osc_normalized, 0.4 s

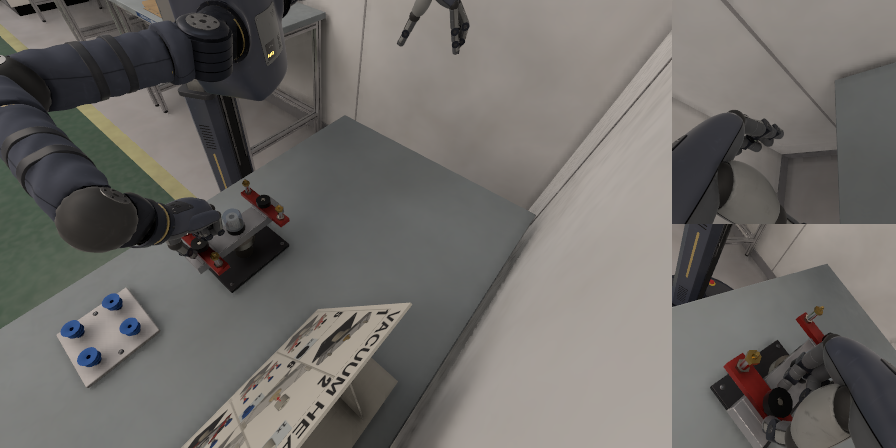R 183 -574 118, 0 0 -100, 11 99 0, 16, tips 16 26 124, 16 68 126, 6 45 69, -10 42 62, -21 40 56. L 523 -84 313, 0 0 -100, -100 0 0, 96, tips 15 12 123, 21 -106 124, 4 -106 125, -13 -107 122, -28 -104 102. Base. Camera 486 -830 587, -12 61 -78, 97 23 3

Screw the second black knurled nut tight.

[0.000, 0.000, 0.000, 0.000, 0.000, 0.000, 0.75, -0.112, 0.044, 0.000, 0.108, -0.042, 0.000, 0.000, 0.000, 0.000, 0.000, 0.000, 0.000, 0.000, 0.000, 0.000, 0.000, 0.000, 0.000, 0.000, 0.000, 0.000, -1.00, 0.000, 0.000, 0.000, 0.000, 0.000, 0.000, 0.000, 0.000, 0.000, 0.000, 0.000, 0.000, 0.000, 0.000, 0.000, 0.000, 0.000, 0.000]
